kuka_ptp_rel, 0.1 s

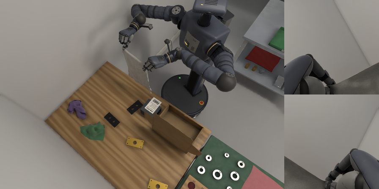R joints 68 58 -43 130 40 -56 58, 552 -148 451, 64 38 -67, 67 15 72, 0, tips 14 42 124, 17 52 126, 6 45 63, -10 43 56, -22 41 51. L joints 128 38 -107 132 29 -74 111, 532 50 451, 70 -23 -68, -69 1 -72, 0, tips 5 -45 123, 18 -44 123, 6 -45 62, -10 -43 56, -22 -42 51. Torso joints 728. Base. Camera 847 605 1386, -20 -40 -89, -84 54 -5

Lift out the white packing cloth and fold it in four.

R: GRIP(0.2)
L: GRIP(0.2)
